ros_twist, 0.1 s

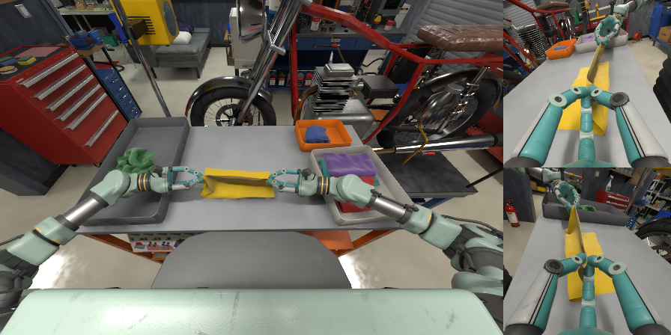R 431 -73 986, 27 94 -21, 90 -33 -28, 0, tips 0 -9 148, 3 5 147, -5 6 146. L 437 188 988, 23 -95 -20, -91 -28 29, 0, tips 0 8 148, 4 -3 147, -5 -4 148. Base. Head 0 52. Camera 100 1 1486, 61 0 -79, 0 -100 0

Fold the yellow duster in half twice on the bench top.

right_twist: {linear: {x: -0.076, y: 0.001, z: 0.002}, angular: {x: -0.05, y: -0.42, z: 0.26}}
right_gripper: {position: 0.010}
right_thumb: {thumb_x: 0.000, thumb_y: 0.000, thumb_z: 0.000}
right_index: {index_x: 0.000, index_y: 0.000, index_z: 0.000}
right_middle: {middle_x: 0.000, middle_y: 0.000, middle_z: 0.000}
left_twist: {linear: {x: -0.066, y: -0.005, z: 0.000}, angular: {x: 0.04, y: -0.43, z: -0.35}}
left_gripper: {position: 0.013}
left_thumb: {thumb_x: 0.000, thumb_y: 0.000, thumb_z: 0.000}
left_index: {index_x: 0.000, index_y: 0.000, index_z: 0.000}
left_middle: {middle_x: 0.000, middle_y: 0.000, middle_z: 0.000}
cmd_vel: {linear: {x: 0.000, y: 0.000}, angular: {z: 0.00}}
head: {pan: 0.00, tilt: 0.00}
